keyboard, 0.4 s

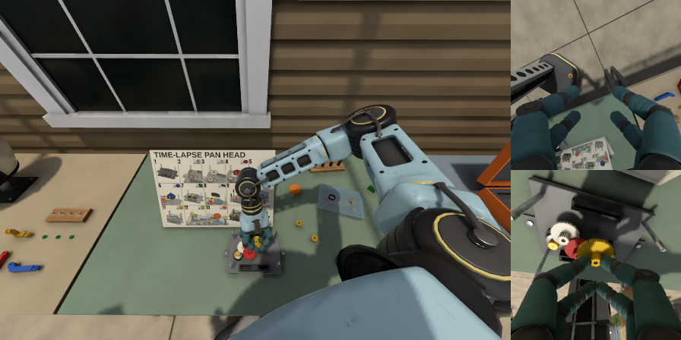R 8 584 210, 12 91 -41, 97 -1 26, 9, tips 19 -13 131, 19 12 131, -19 7 129, -19 -7 129. L -500 303 -155, 0 100 0, -91 0 42, 40, tips 19 28 131, 19 -28 131, -19 -28 131, -19 27 131. Base. Head -30 48. Camera 675, 0 74 67, 100 0 0

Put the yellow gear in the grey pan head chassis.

R> a1 f8 w1 k1 l1 x9 thumb 0 -1 1 index 0 -1 -1
